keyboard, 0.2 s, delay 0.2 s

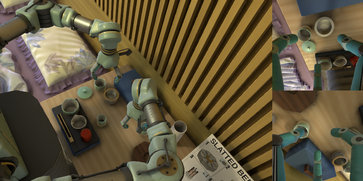R 107 858 432, -1 100 0, -86 -1 51, 63, tips 0 -40 147, 34 20 146, -34 19 146. L -24 805 632, -1 100 0, 80 0 -61, 91, tips 0 54 147, 46 -27 147, -46 -27 147. Camera 1741, 11 82 57, 99 -13 0

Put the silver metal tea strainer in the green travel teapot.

R> d13 f1 w3 e6 L> d4 f23 s3
